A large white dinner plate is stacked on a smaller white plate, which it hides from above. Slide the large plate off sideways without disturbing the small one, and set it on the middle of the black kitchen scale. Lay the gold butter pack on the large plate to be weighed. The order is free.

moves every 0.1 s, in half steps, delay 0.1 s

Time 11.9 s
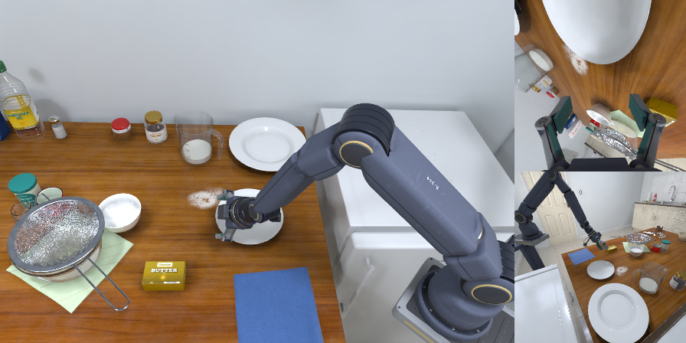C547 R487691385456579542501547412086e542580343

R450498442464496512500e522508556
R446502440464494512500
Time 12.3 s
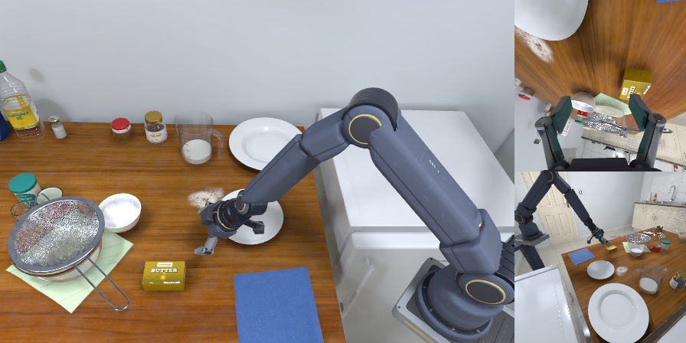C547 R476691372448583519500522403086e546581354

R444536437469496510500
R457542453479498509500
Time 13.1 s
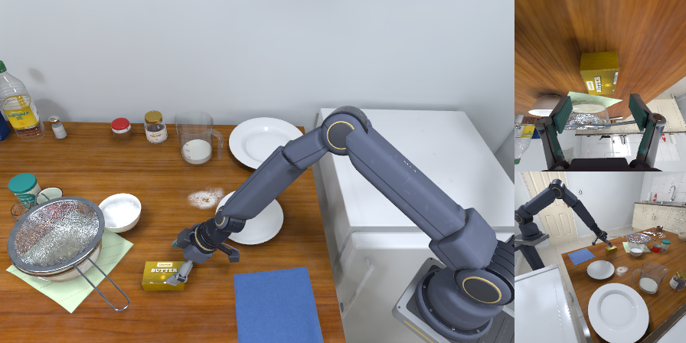C547 R462700357441581499502500400086e543596363

R500502500
R494514499
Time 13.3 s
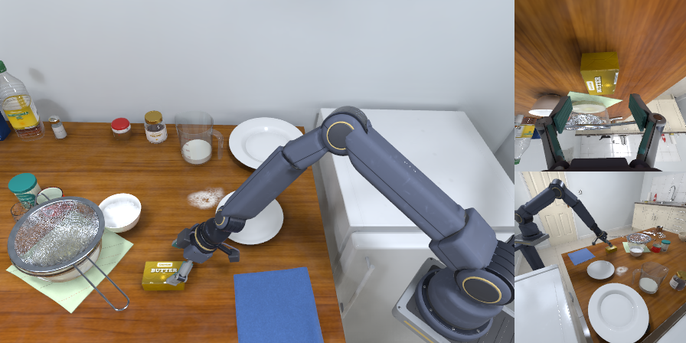C547 R462700357441581499502500400086e542596363

R488530498500498500500
R483552497
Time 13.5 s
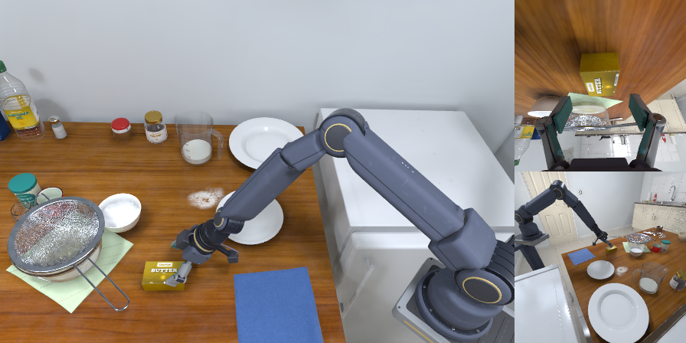C547 R461702357441581499502500400086e542597363

R478562499500498500488
R480556498
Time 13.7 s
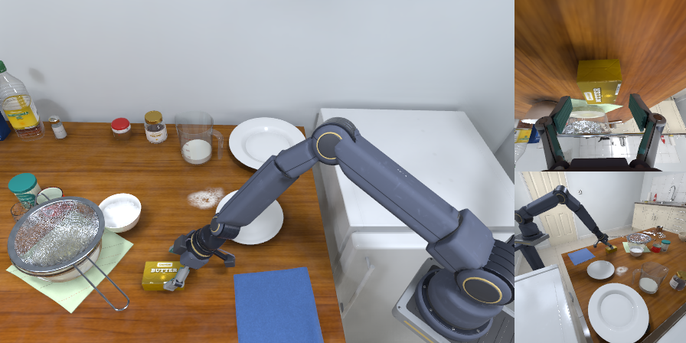C547 R459708357441581498503500400086e540602364

R487540499
R493520501
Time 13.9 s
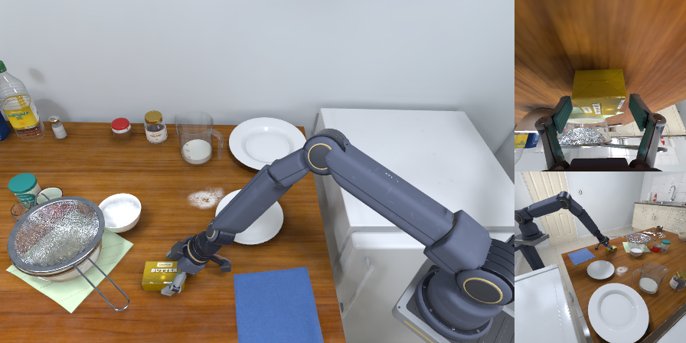C547 R457714357441581498504500400084e537609364

hold
hold
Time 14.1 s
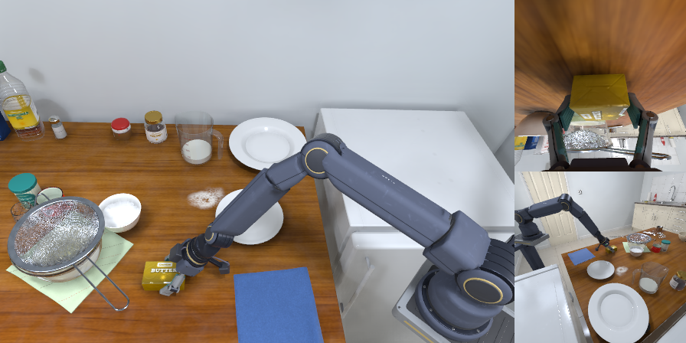C547 R456716357441581498504500400074e537611364

R500500500500500500480
R500500500
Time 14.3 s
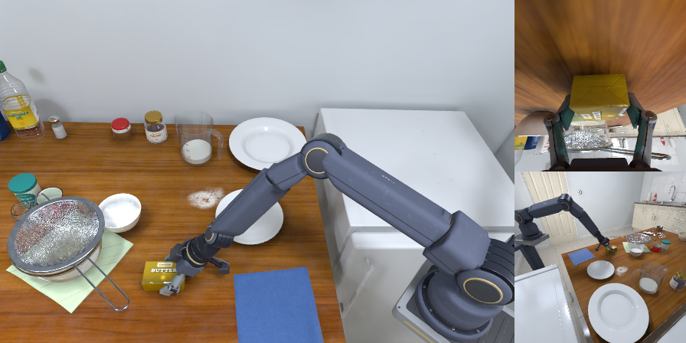C547 R457716357441581498504500400073e537611364

hold
hold
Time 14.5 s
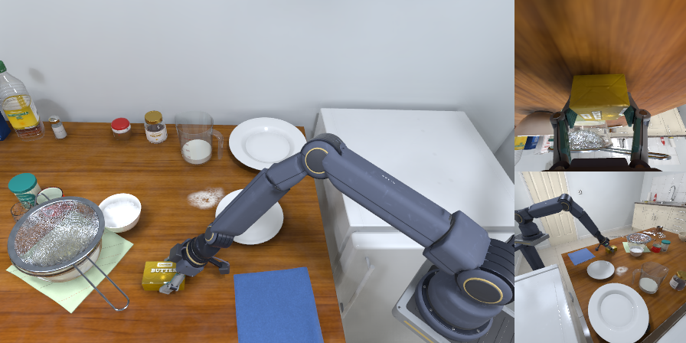C547 R457716357441581498504500400062e537612364

hold
hold
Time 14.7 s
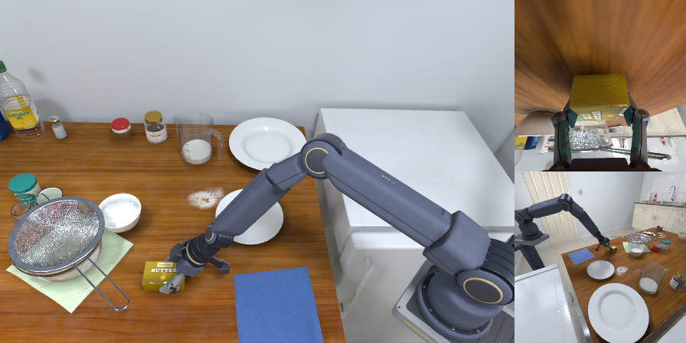C547 R457716357441581498504500400061e537612364

R500498500
R502486501500500500490
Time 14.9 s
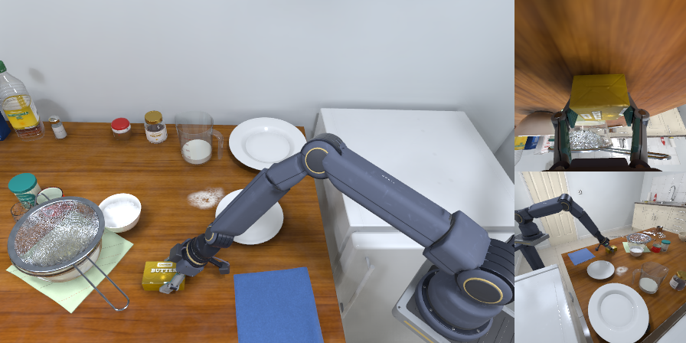C547 R457716357441581498504500400061e537612364

R502470501
R503454504
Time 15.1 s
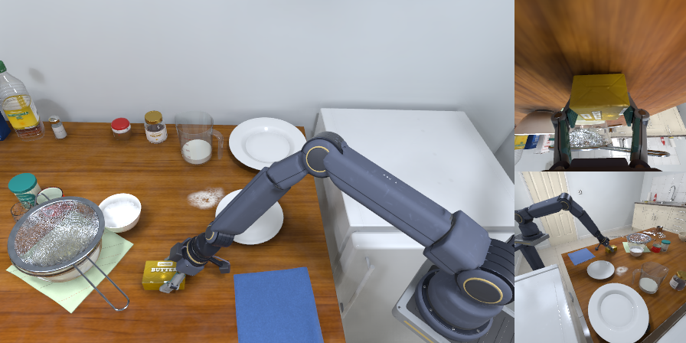C547 R457714357441581498504500400061e537611364

R505446507
R506452510
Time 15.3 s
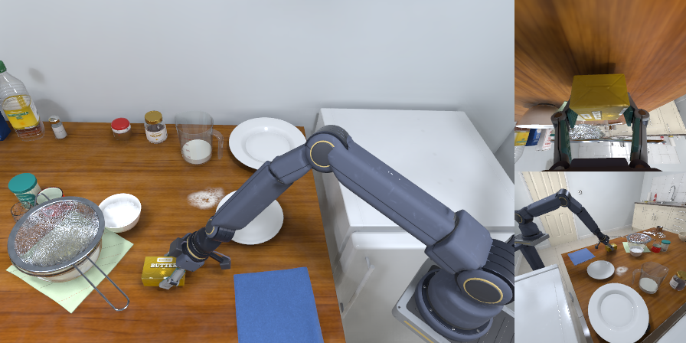C547 R457708358441581498504500400061e538606363

R505466512
R502482508
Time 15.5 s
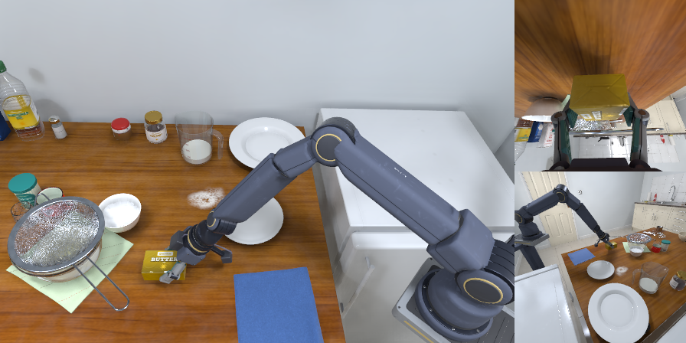C547 R458704359441581498504500400061e539601362

hold
hold
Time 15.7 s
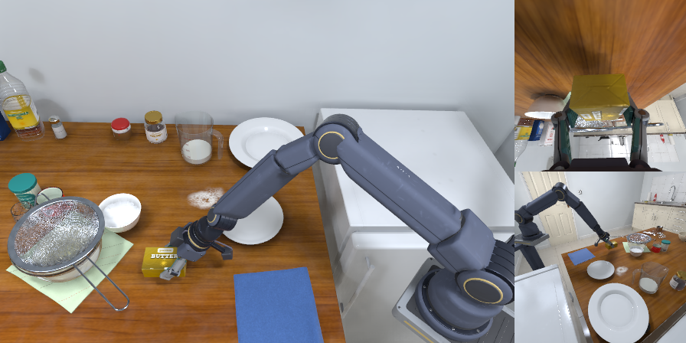C547 R458702360441581498504500400061e540599362

hold
R510498519500506500500
R522498542500512500500
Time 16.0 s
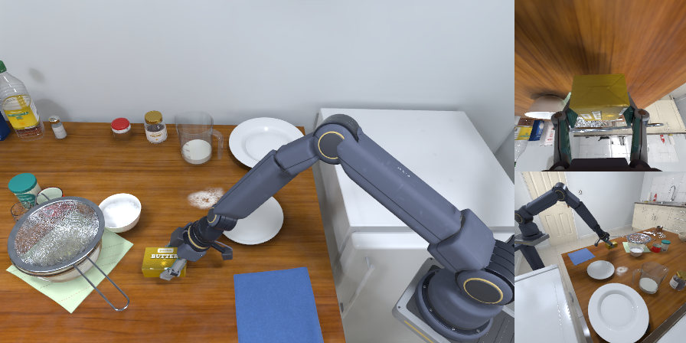C547 R458702360441581498503500400061e540599362

R539494565500518500500
R551492581500524500500e545490546
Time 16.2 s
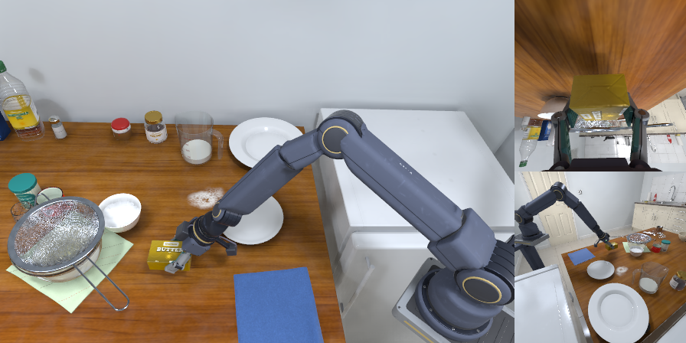C547 R462702366441581502497500400061e542599364

R556492588500526500500e546490544
R555492590499526502500e545490539
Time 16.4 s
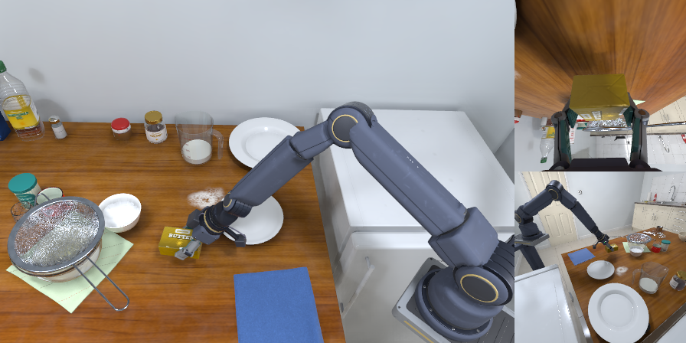C547 R468701375442581507488500401061e547598369

R556496593500528500500e542494535
R554500596500528500500e540498531
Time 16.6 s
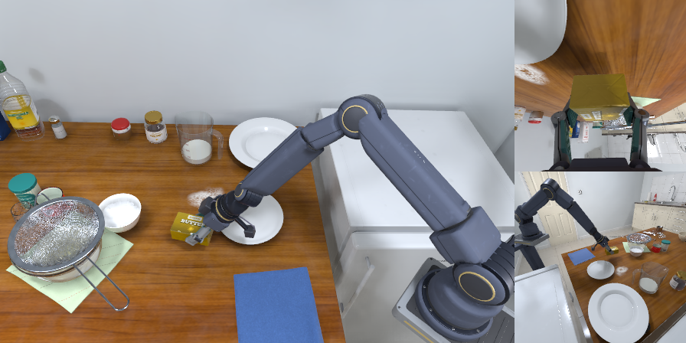C547 R474701385442581513478500403061e552596374

R555498595500526500500
R557496596500528500500
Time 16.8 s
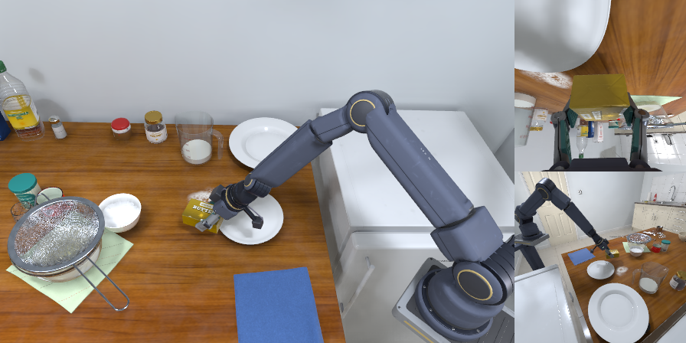C547 R480701396444581519468499405061e556596377

R557496598501528498500
R559496599500528500500
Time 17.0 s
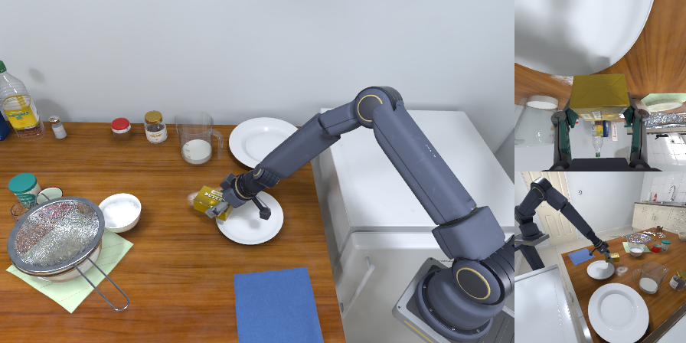C547 R486701407447581525457499410061e560596380

R558496597502528501500
R556500593502528501500
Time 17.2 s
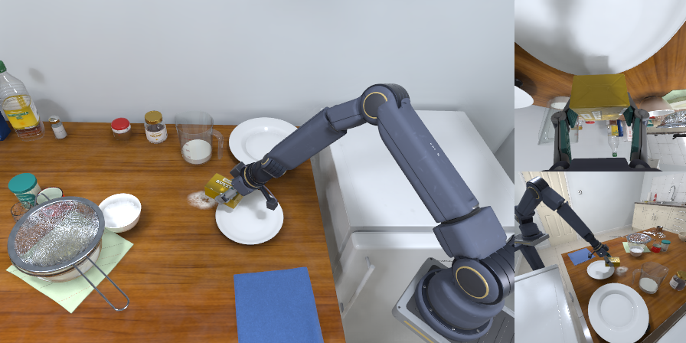C547 R493700418450581530448499415061e564596382

R554502592500528500500
R554500592500526500500
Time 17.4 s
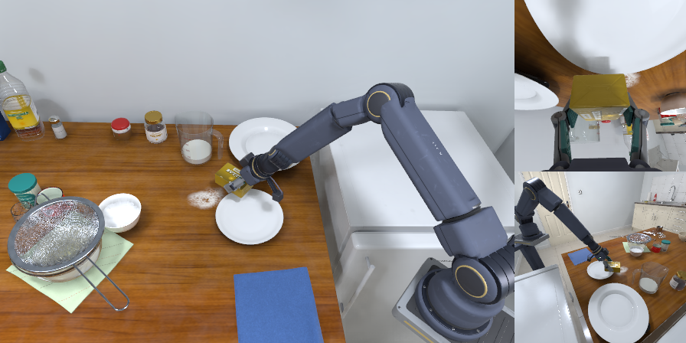C547 R499701428453581535439499421061e567596384

R556496593501526498500
R556494593501528498500
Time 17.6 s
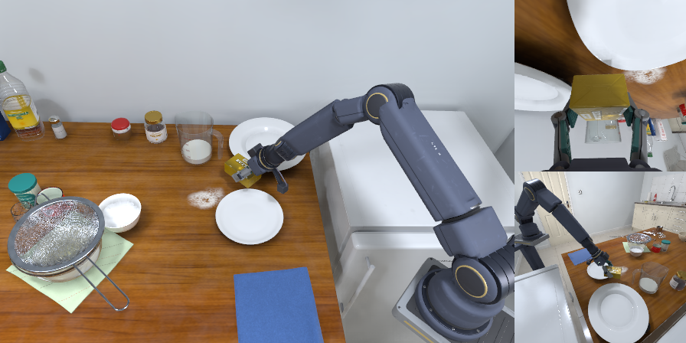C547 R505701438457581539432499427061e567597385

R556492593502528501500e471516491
R557494596502528501500e472528496
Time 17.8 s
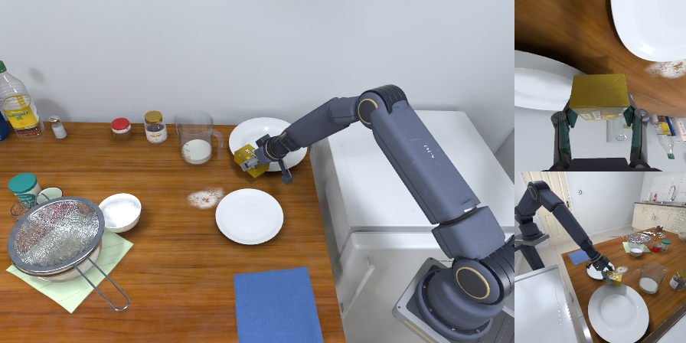C547 R511700448461581544424499434061e563598383

R553496598501528498500e467544498
R548504595501528498500e468562500
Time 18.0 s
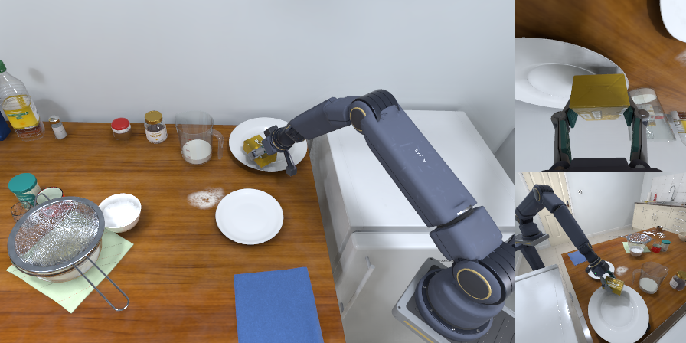C547 R518700459466581547418499443061e560601383

R536522587502522501500
R522540572502516501500
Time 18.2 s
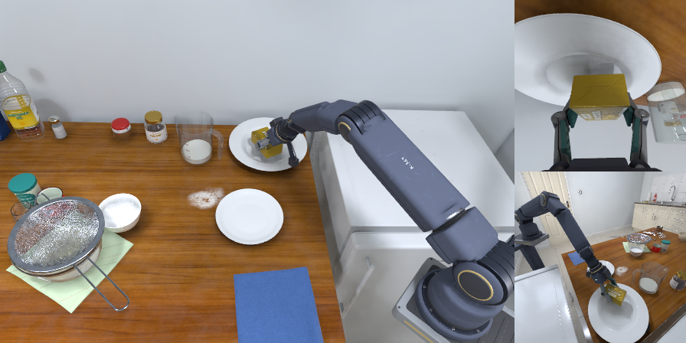C547 R523701469471582550413500451061e557608383

R511544543503510499500
R502538517503504499518
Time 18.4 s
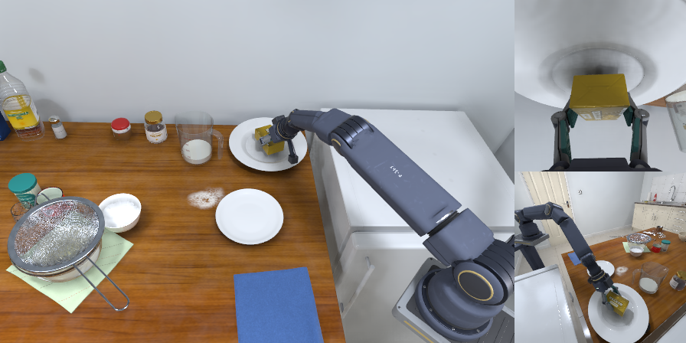C547 R525706476474582552410500455061e556618385

R500522504
hold
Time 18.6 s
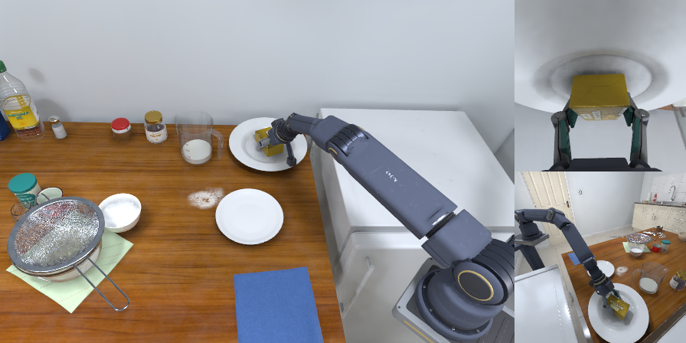C547 R524709477475581552410500456061e556624385

R500502500
hold
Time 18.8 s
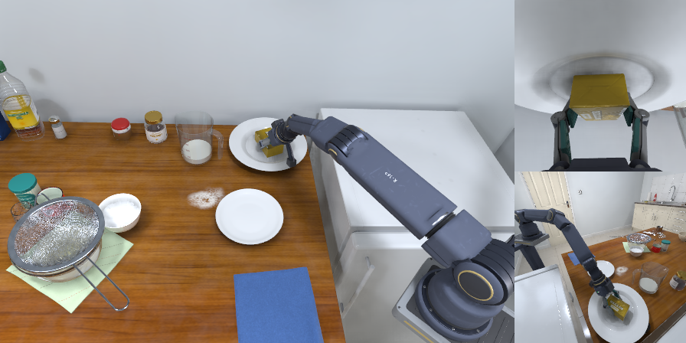C547 R524709477475581553410500456063e556625385

hold
hold
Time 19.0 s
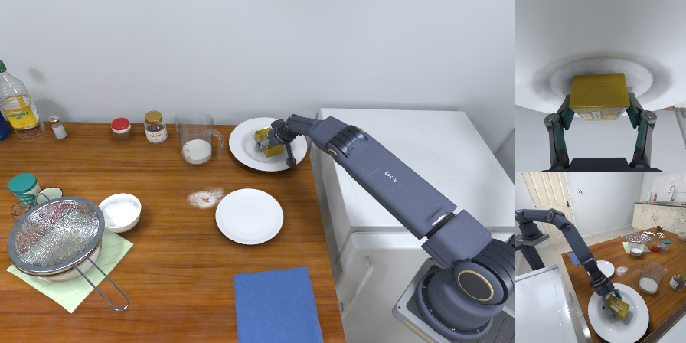C547 R524710477475581553410500456077e556625385

hold
hold
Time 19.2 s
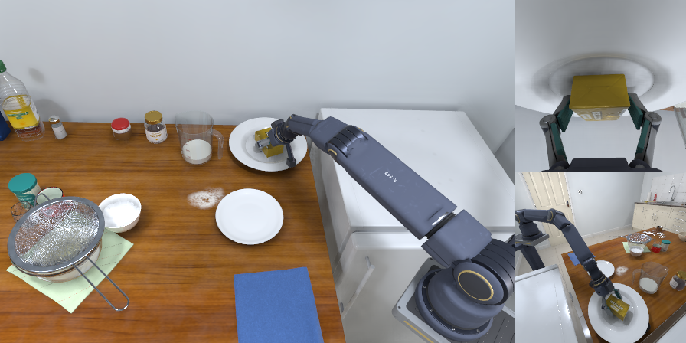C547 R524710477475581553410500456079e556625385

hold
R503486495
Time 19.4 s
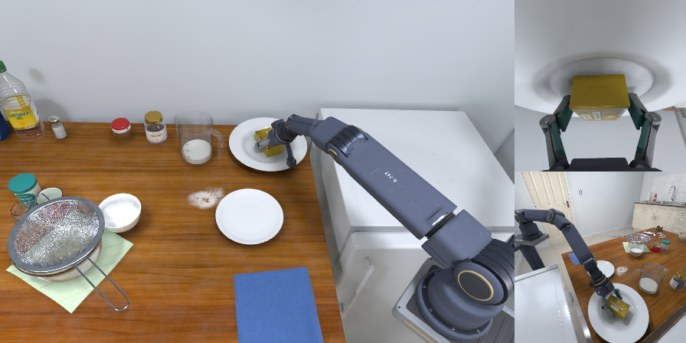C547 R524710477475581553410500456079e556625385

R507466488500500500512
R513446477
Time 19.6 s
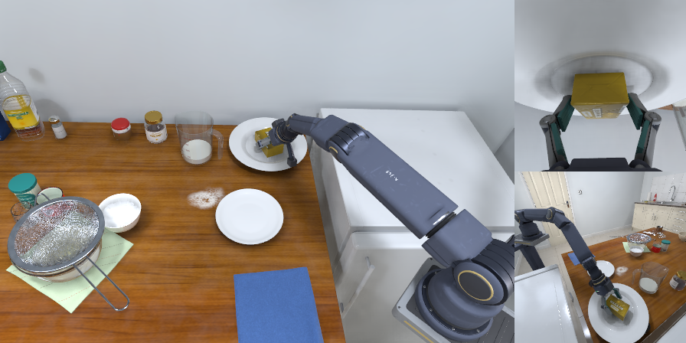C547 R525707477475581553410500456079e556624385

R518432467
R522424457
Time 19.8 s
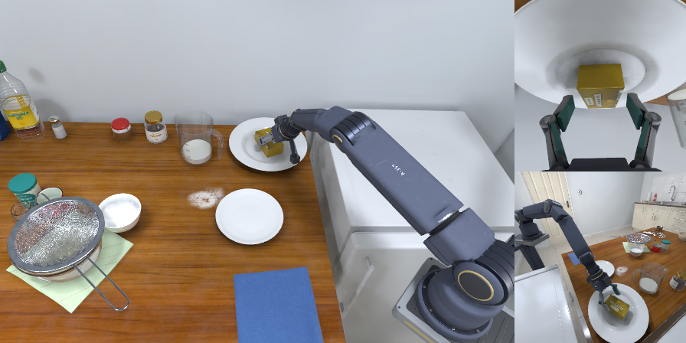C547 R527701474474581553410500456079e556615384

R522426453e525398475
R520442461e523422479
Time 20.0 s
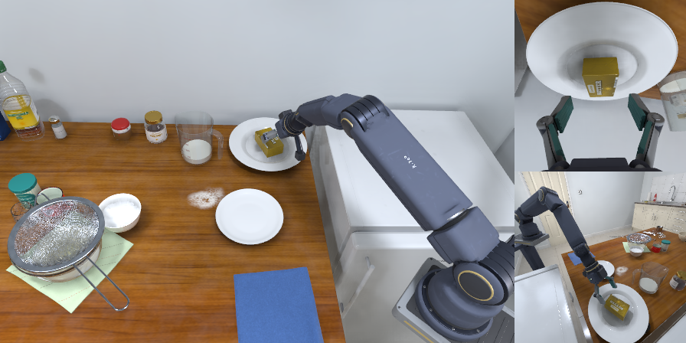C547 R529692469474581553410500456087e557604382

R515460474e512452482
R507480488e504478489
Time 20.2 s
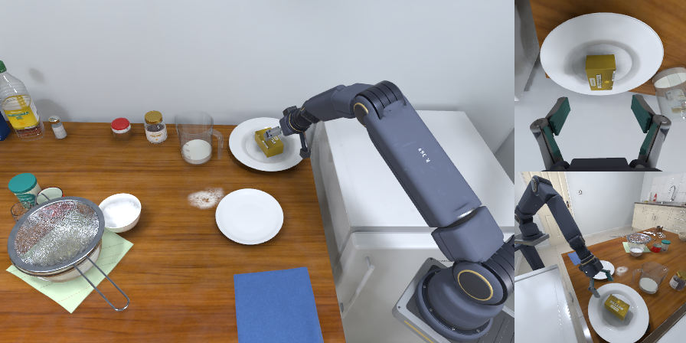C547 R531687465474581553410500456091e560594379

Re499494497
hold
